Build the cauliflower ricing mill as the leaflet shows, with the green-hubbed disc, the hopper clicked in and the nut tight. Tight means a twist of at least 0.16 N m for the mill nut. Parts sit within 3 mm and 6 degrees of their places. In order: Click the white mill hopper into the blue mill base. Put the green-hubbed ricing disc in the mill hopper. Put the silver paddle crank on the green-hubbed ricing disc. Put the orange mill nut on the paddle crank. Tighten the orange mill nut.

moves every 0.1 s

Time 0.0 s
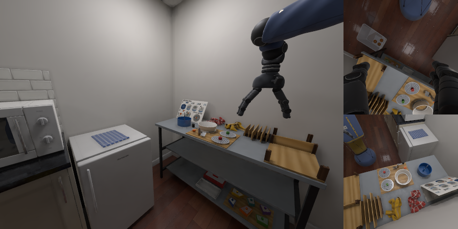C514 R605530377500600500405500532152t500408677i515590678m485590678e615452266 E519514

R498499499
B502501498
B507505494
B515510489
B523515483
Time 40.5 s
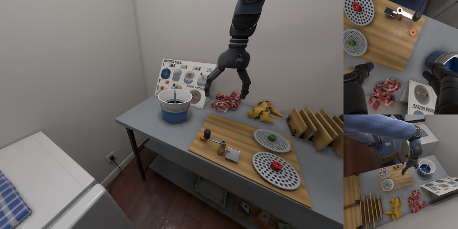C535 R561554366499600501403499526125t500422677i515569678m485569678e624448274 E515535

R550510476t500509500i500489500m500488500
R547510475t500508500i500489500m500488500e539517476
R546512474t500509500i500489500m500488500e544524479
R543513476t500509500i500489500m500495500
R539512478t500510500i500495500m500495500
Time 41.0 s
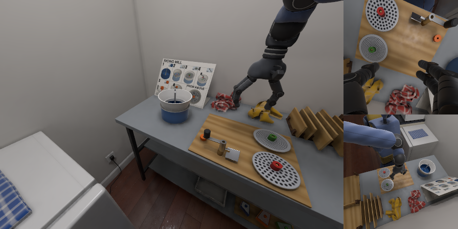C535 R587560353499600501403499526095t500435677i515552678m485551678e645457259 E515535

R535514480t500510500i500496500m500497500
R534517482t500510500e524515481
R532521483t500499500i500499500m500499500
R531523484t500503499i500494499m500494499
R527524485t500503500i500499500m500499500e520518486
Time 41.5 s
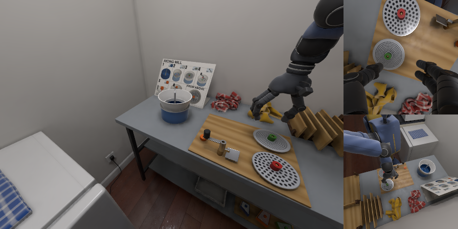C535 R605571344499600500403499526083t500443677i515548678m485548678e658466249 E515535

R524522488t500504500
R520519489t500505500
R516517490t500505500i500497500m500496500
R509510493t500503500i500501500m500501500
Rt500501500
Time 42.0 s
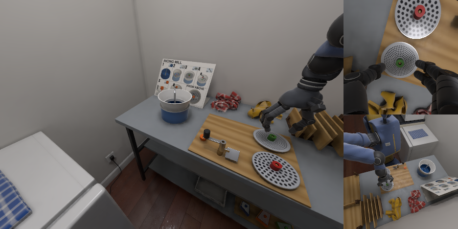C535 R615581339499600500403499526073t500451677i515546678m485546678e665473244 E515535

hold
R498498500
hold
hold
R500503501t500508500i500492500m500492500
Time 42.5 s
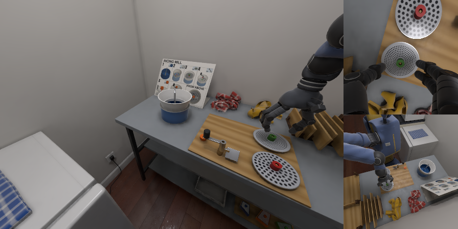C535 R615581339500600500403500526075t500451677i515548678m485548678e665473244 E515535

R501508502t500503500i500498500m500498500
R502513503t500510498i500492499m500492499
R501515502t500505500i500495500m500495500e504507505
R500517501t500505500i500495500
R499517500t500502500i500498500m500498500
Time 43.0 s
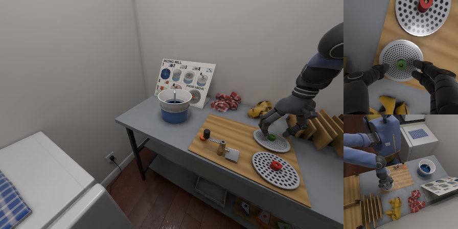C535 R616590341500600500403500526057t500460677i515539678m485540678e666475247 E515535

R499515500t500510498i500492499m500492499
R498512499t500503500i500498500m500498500e509515505
R498506499t500499500
Rt500495501
Ri500502500
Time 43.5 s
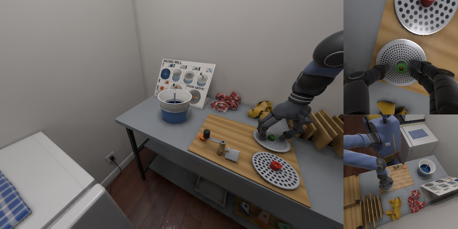C535 R616594341500600500403500526052t500462676i515537678m485537678e669480249 E515535

Ri500501500
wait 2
Rt500504500i500495500m500495500
hold
Rt500504500i500495500
Rt500504500i500495500m500495500
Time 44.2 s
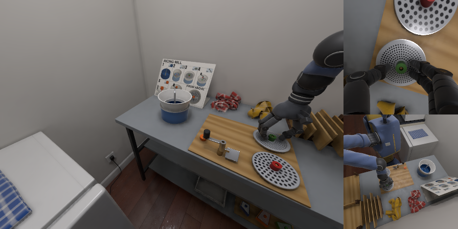C535 R616594341500600500403500526045t500465676i515533678m485533678e669480249 E515535

Rt500504500i500495500m500495500
Rt500504500i500495500
Rt500504500i500495500m500495500
Rt500504500i500495500m500495500
Rt500504500i500495500
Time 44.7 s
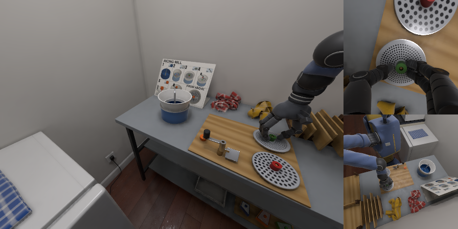C535 R616594341500600500403500526032t500471676i515525678m485525678e669480249 E515535

Rt500504500i500495500m500495500
Rt500504500i500495500m500496500
Rt500504500i500495500m500496500
Rt500504500i500495500m500495500
Rt500504500i500495500
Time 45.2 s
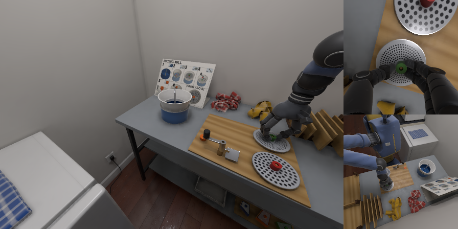C535 R616594341500600500403500526021t500476676i515519678m485519678e669480249 E515535

Rt500499500i500501500m500495500
Ri500501500m500499500
Rt500508497i500493497m500495498
Rt500516495i500487496m500490496
Rt500514496i500489497m500491497
Rt500513495i500490496m500490496
Rt500513495i500489496m500489496
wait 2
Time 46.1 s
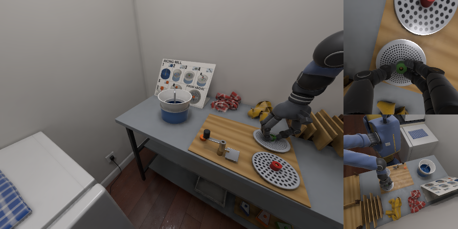C535 R616594341500600500403500526017t500478676i515518678m485517678e669480249 E515535

R498498500m500490496
hold
hold
hold
R499494500
R499489499
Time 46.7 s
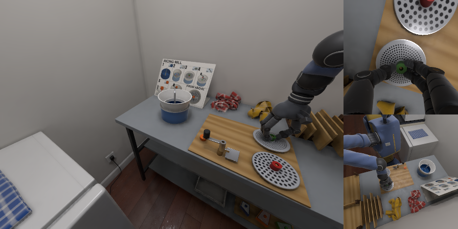C535 R616594341500600500403500526017t500478676i515518678m485517677e668479249 E515535

R498485499
R498485499
R498486500
R498487500t500516494i500487496m500488496
R498491500t500518493i500486495m500487495
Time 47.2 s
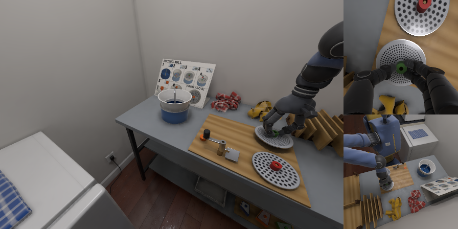C535 R615587341500600500403499526016t500478676i515518678m485517678e667477247 E515535

Rt500520492i500484494m500485494
Rt500519492
hold
R499496500
R496488500
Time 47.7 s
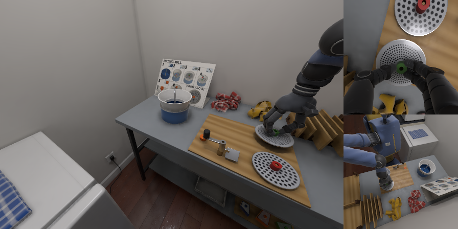C535 R615586341500600500403500526016t500479676i515518678m485517678e667477247 E515535

R494478501e494490497
R492471501
R490468502
R488468503
R486470505e487485502
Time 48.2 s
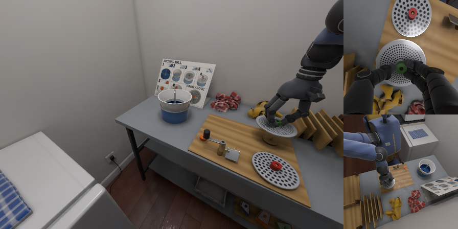C535 R611572342500600500403499526016t500479676i515518678m485517678e663470246 E515535

R484472506
R482476506
R479479508
R474480511e483487514
R468481515
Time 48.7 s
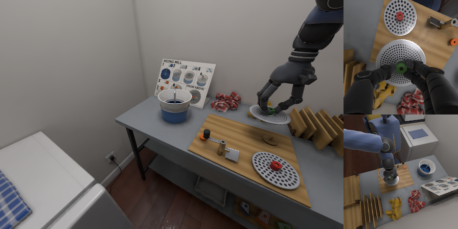C535 R600560347500600500403500526016t500479676i515518678m485517678e654462250 E515535

R463482517e477486521
R459483519
R454482520
R451482522e470487529
R449483523
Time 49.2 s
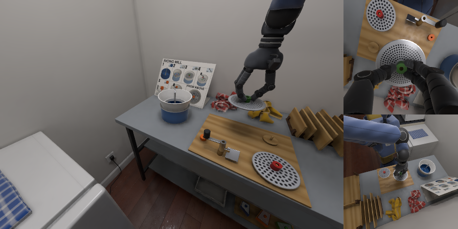C535 R580552357500600500403500526016t500479676i515518678m485517678e639454264 E515535

R449485524e466489530
R451488524
R453491524
R456495523e469498528
R456498521
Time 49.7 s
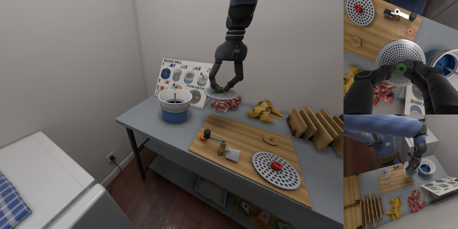C535 R554547371500600500403500526016t500479676i515518678m485517678e620449280 E515535

R456498518
R457499517e472501525
R458499517
R459498518
R460497519e468503522
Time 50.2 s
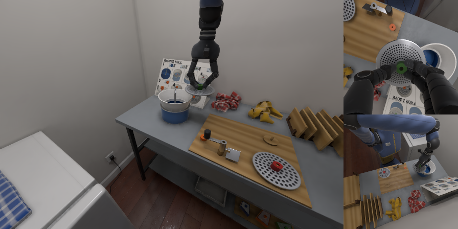C535 R532547381500600500403500526016t500479676i515518678m485517678e603449293 E515535

R460498519
R462498518
R466499516
R469499513i500483493e473503515
R471500511
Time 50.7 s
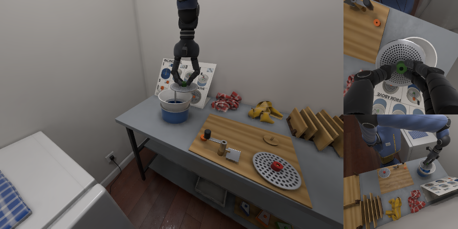C535 R514547390500600500403500526016t500479676i515517678m485517678e586450302 E515535

R472499511
R474500510
R477500509
R486500505
hold
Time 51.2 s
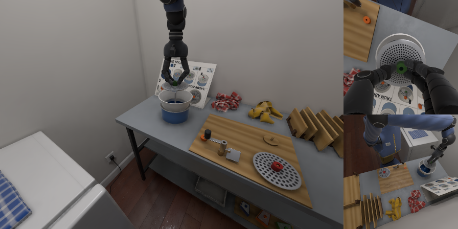C535 R504548394500600500403500526016t500479676i515517678m485517678e576452307 E515535

hold
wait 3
R498499499
hold
hold
hold
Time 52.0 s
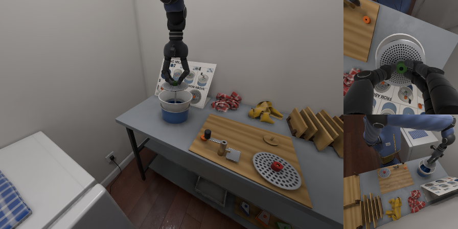C535 R504548394500600500403500526016t500479676i515517678m485517678e576452307 E515535

R500502500500500501500
R501506500500500502500
R501507500e507506504
R500507500500500501500
R498506499
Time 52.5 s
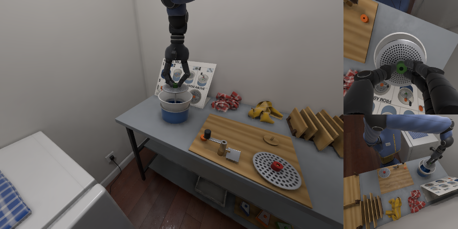C535 R505552395497600500403497526016t500479676i515517678m485517678e579454308 E515535

R499506500
R500503500
hold
R499499499
hold
hold
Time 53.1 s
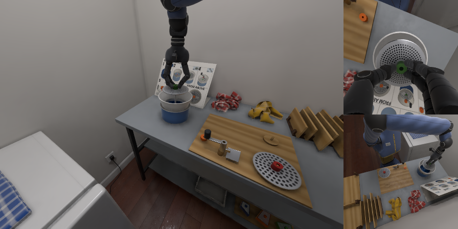C535 R505554395497600500403497526016t500479676i515517678m485517678e580455309 E515535

R499500499
R500501499499500500500
R500503499
R499503499
R498504499
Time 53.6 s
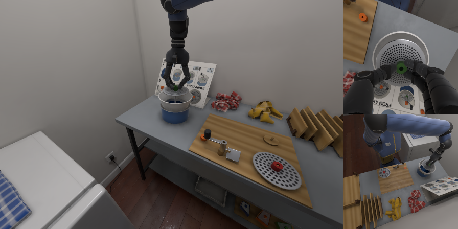C535 R505555395497600499403497526016t500479676i515517678m485517678e580456310 E515535

R499503499
R499503500
R499502500
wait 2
R499499499
hold
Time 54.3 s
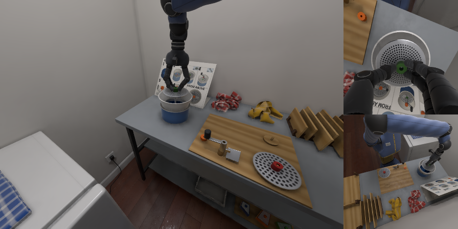C535 R505557395497600499403497526016t500479676i515517678m485517678e581457311 E515535

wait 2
R498500499
R498502499
R498503498
R499503498
R499504499m500486495
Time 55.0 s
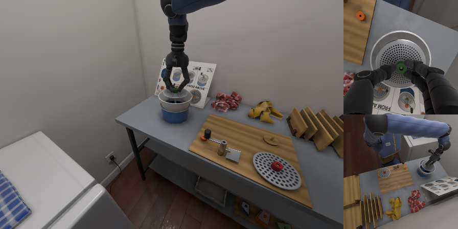C535 R505559394497600499403497526016t500479676i515517678m485517678e582458312 E515535

R499505500
R498505500
R498504499
R499503499e500502502
R499502499
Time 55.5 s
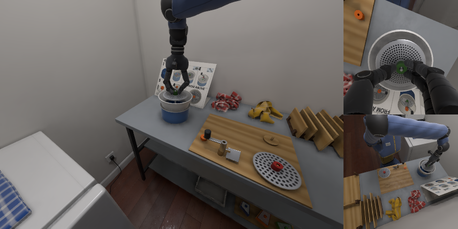C535 R505562394497600499403498526016t500479676i515517678m485517678e582459313 E515535

hold
R498500499
hold
hold
R499500500
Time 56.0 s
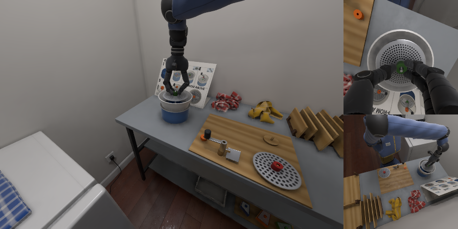C535 R505563394497600499403497526016t500479676i515517678m485517678e582459313 E515535

R499503500
R499507500
R499509501
R498510501
R498510500
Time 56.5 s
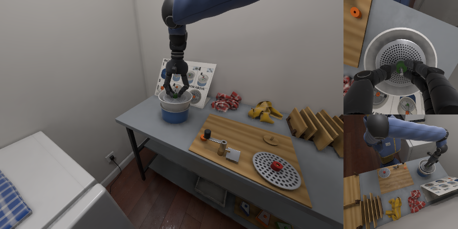C535 R505567395497600499403497526016t500479676i515517678m485516678e583462315 E515535

R498511500
R498511500
R498511500e501505504
R498510500
R499509500
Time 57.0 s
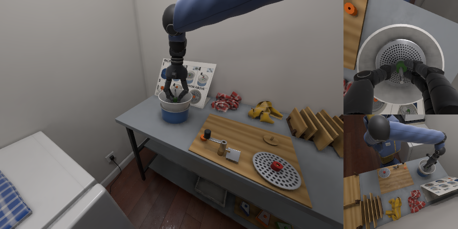C535 R505573395497600499403498526016t500479676i515517678m485516678e584464317 E515535

R499509500
R499508500
R500506500
hold
hold
R499502499
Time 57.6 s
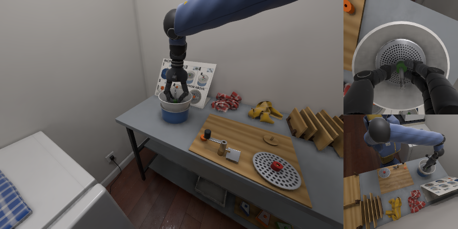C535 R505576395497600499403497526016t500479676i515517678m485517678e585466319 E515535

hold
R499503499
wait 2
R499502499t500510497i500491497m500493498
R499501499t500499500i500499500m500499500
R499500499t500498500i500501500m500501500
Rt500497500i500503500m500503500
R499500499t500497500i500504500m500504500
R499498499t500492500i500510500m500511500
R499494499t500484500i500519500m500518500
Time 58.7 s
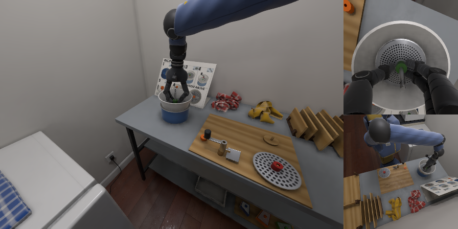C535 R505576395497600499403497526026t500474676i515522678m485522678e585466318 E515535

R498490499t500482500i500520500m500520500
R498483499t500488500
R498476499i500507500
R498469499e492486489
R498465498
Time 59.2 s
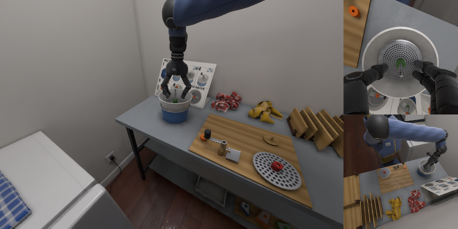C535 R505568394497600499403497526062t500457676i515542678m485541678e583461314 E515535

R499466499
R500471500
R500479501
R500486500
hold
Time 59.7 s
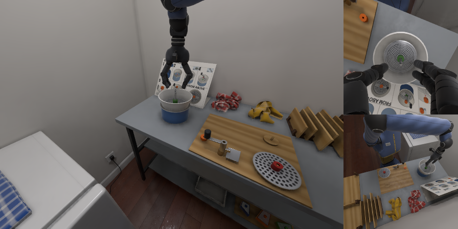C535 R505553395497600499403497526062t500457676i515542678m485542678e580455310 E515535

R499497499
hold
hold
R503500491500497500500t500497500i500502500m500503500
R508500482501493499500e514494490
R513499475501490499500m500502500
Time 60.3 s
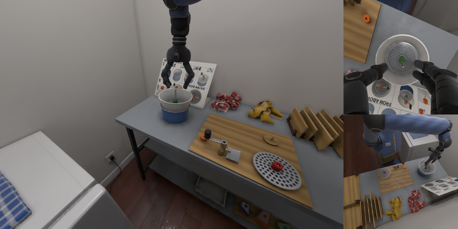C535 R507553391497600499402498521065t500455676i515543678m485543678e583454307 E515535

R515498471500489499500
R518498470500488499500
R520499470500487499500e524491480
R521499468500486499500
R522499465500484499500
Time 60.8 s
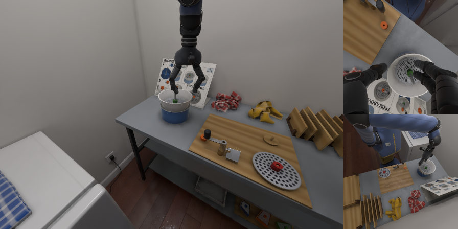C535 R517553376499600500400499499067t500454676i515543678m485544678e596449296 E515535

R521499464500483499500
R521500463500482500500e527493474
R520502462499482500500
R520503460499482500500
R521506460499481499500
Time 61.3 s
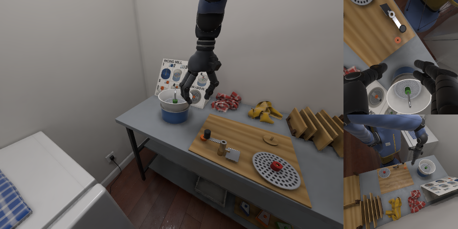C535 R529554357499600501406500467067t500454676i515543678m485544678e612446282 E515535

R522509461500481499500
R520511462499482500500e527502476
R519511463499482500500
R518511466499483500500
R517512467499484500500
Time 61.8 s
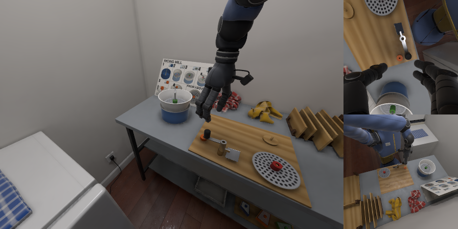C535 R540560338499600501422500437067t500454676i515543678m485544678e626447269 E515535

R516511470499486499500
R514510472499487499500
R511509476499488500500e517505485
R509508480499490500500
R505504489500495500500
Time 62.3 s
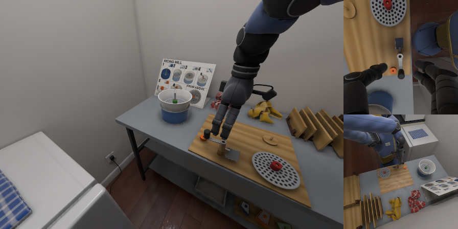C535 R547566324499600500439500421067t500454676i515543678m485544678e635449261 E515535

R501501496500498500500
hold
hold
hold
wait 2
R500498499
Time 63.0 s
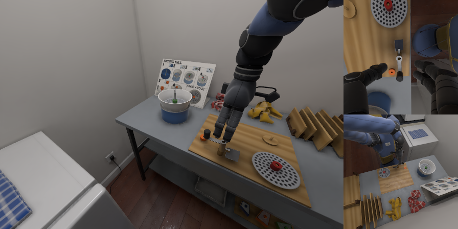C535 R548567323499600500440500420067t500454676i515543678m485544678e636450261 E515535

hold
R499499499
hold
hold
R500505501500498499500t500505500i500495500m500495500
R502511502500496499500
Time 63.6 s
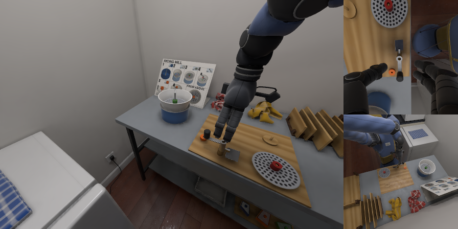C535 R548567324500600500441500419066t500455676i515543678m485543678e636450261 E515535

R504517502500495500500i500495500m500495500
R504520502500495500500i500498500m500498500e506510509
R503523501t500507499i500495499m500495499
R500524501500498500500t500502500i500498500m500498500
R499524500t500506499i500495499m500495499e503510515
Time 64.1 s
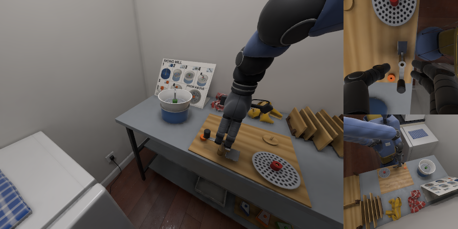C535 R550578325500600499447499416052t500463676i515536678m485537678e638454268 E515535

R499522500t500498501i500501501m500501501
R499518500i500502500
R499513500
R499507499m500501500
hold
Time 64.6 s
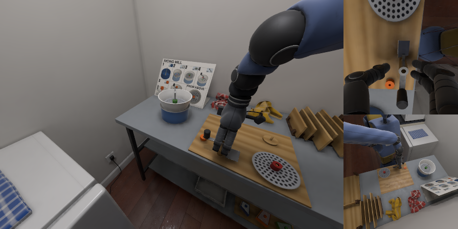C535 R550588325500600499447499415054t500461677i515538678m485537678e638458273 E515535

hold
hold
hold
R498498497
R498496495
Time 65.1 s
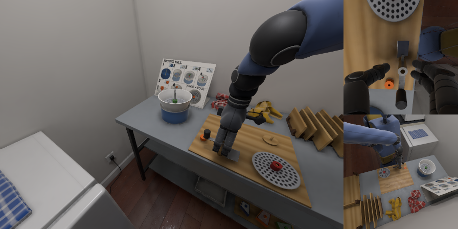C535 R550588325500600500447499415054t500461677i515538678m485538678e638458273 E515535

hold
R498498498
hold
hold
Rt500504500i500496500m500495500
Rt500505500i500495500
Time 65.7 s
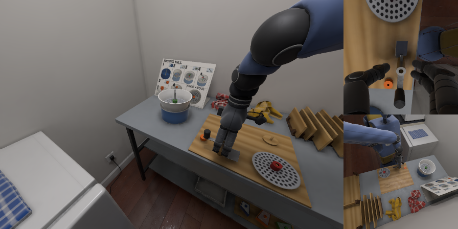C535 R550587324500600500447499415053t500461677i515538678m485537678e638458272 E515535

Rt500505500m500495500
Rt500505500i500495500m500495500
Rt500505500i500495500m500495500
Rt500505500i500495500m500495500
Rt500505500i500495500m500495500
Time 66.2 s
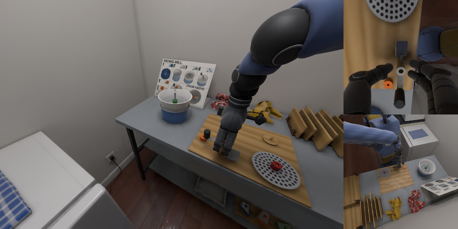C535 R550587324500600500447499415039t500469677i515531678m485530678e638458272 E515535

Rt500505500i500495500m500495500
Rt500505500i500495500m500495500
Rt500505500i500495500m500495500
Rt500505500i500495500m500495500
Rt500505500i500495500m500495500
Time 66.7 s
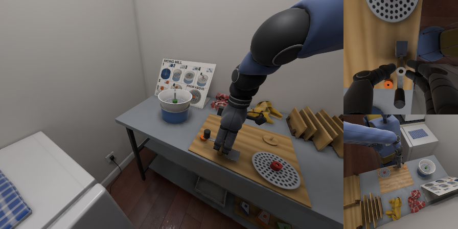C535 R550587324500600500447499415023t500477677i515523678m485522678e638458272 E515535

Rt500505500i500495500m500495500
Rt500502500i500495500m500495500
Rt500499500i500495500m500495500
Ri500495500m500495500
Ri500495500m500499500
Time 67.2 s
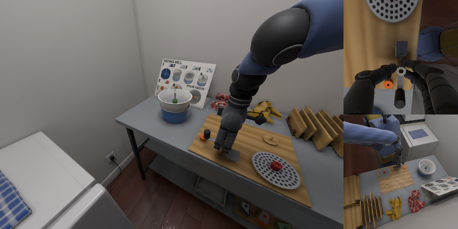C535 R550587324500600500447499415015t500478677i515516678m485516679e638458272 E515535

Rt500502500i500499500m500499500
Rt500508497i500496498m500495498
Rt500512496i500494497m500492497
Rt500512496i500492497m500491497
R499498499t500514495i500490496m500490496
